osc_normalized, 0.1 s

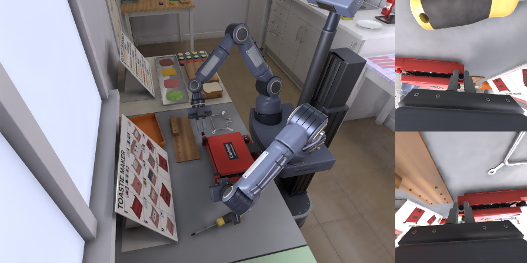R 475 8 879, 0 71 -71, -100 0 0, 12. L 474 320 880, 1 -71 -71, 100 1 0, 12. Base. Camera 662 840 1691, -14 -71 -69, -98 20 -1

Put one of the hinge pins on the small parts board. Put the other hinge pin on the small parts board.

[0.006, -0.012, 0.000, 0.000, 0.000, 0.000, 1.00, -0.006, 0.013, 0.000, 0.000, 0.000, 0.000, 1.00, 0.000, 0.000, 0.000]
